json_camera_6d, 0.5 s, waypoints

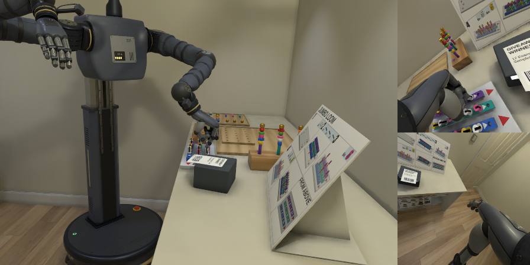R -399 -190 862, -4 97 26, 59 23 -78, 96, tips 15 -30 113, 21 123 113, 4 124 114, -13 124 110, -29 118 91. L 34 48 1125, -4 97 25, -100 -2 -6, 0, tips 21 -45 81, 18 -44 122, 6 -44 75, -10 -40 66, -22 -38 60. Base. Camera 410, 4 -96 -26
{"right": {"position": [-0.399, -0.190, 0.862], "rotation": [0.809, -0.118, 0.575, 0.586, 0.233, -0.776], "gripper": 0.096, "thumb": [0.015, -0.030, 0.113], "index": [0.021, 0.123, 0.113], "middle": [0.004, 0.124, 0.114], "ring": [-0.013, 0.124, 0.110], "little": [-0.029, 0.118, 0.091]}, "left": {"position": [0.034, 0.048, 1.125], "rotation": [0.056, 0.252, -0.966, -0.998, -0.024, -0.064], "gripper": 0.000, "thumb": [0.021, -0.045, 0.081], "index": [0.018, -0.044, 0.122], "middle": [0.006, -0.044, 0.075], "ring": [-0.010, -0.040, 0.066], "little": [-0.022, -0.038, 0.060]}, "base": [0.000, 0.000, 0.000]}

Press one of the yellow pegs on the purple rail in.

{"right": {"position": [-0.398, -0.189, 0.861], "rotation": [0.809, -0.118, 0.576, 0.586, 0.235, -0.776], "gripper": 0.096, "thumb": [0.015, -0.030, 0.112], "index": [0.021, 0.123, 0.113], "middle": [0.004, 0.123, 0.114], "ring": [-0.013, 0.124, 0.111], "little": [-0.029, 0.120, 0.090]}, "left": {"position": [0.036, 0.040, 1.129], "rotation": [0.056, 0.260, -0.964, -0.997, -0.028, -0.065], "gripper": 0.000, "thumb": [0.021, -0.045, 0.081], "index": [0.016, -0.050, 0.125], "middle": [0.006, -0.044, 0.075], "ring": [-0.010, -0.040, 0.066], "little": [-0.022, -0.038, 0.060]}, "base": [0.000, 0.000, 0.001]}
